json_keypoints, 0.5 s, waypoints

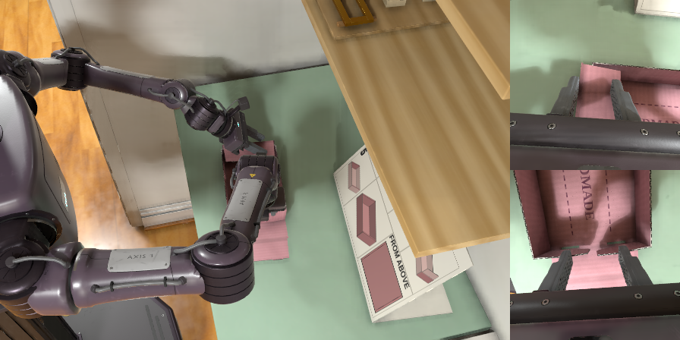R 527 -33 62, 8 25 -96, 96 -28 1, 58. L 607 161 66, 70 -17 -70, -24 -97 0, 40. Base. Camera 260 -674 1215, 21 54 -81, 93 -36 1
{"right": {"points": [517.0, -62.9, 177.5, 489.4, -22.1, 61.3, 564.3, -43.5, 62.1]}, "left": {"points": [523.3, 181.2, 149.6, 599.5, 132.0, 65.6, 613.9, 190.0, 65.9]}, "base": [0.0, 0.0, 0.000]}

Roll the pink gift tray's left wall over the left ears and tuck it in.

{"right": {"points": [514.9, -60.3, 165.9, 483.9, -21.2, 49.5, 561.4, -42.5, 49.5]}, "left": {"points": [528.0, 185.7, 121.6, 604.7, 156.0, 33.7, 609.7, 175.4, 33.8]}, "base": [0.2, 0.2, 0.002]}
